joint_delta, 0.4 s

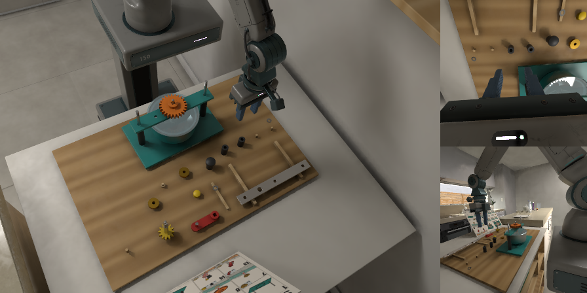R joints -7 27 2 109 -1 45 6, 531 73 186, -1 0 -100, 6 -100 0, 38. Torso joints 579. Base. Camera 927 -333 954, -38 33 -87, 50 86 11

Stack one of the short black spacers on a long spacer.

R491601498509496383510494
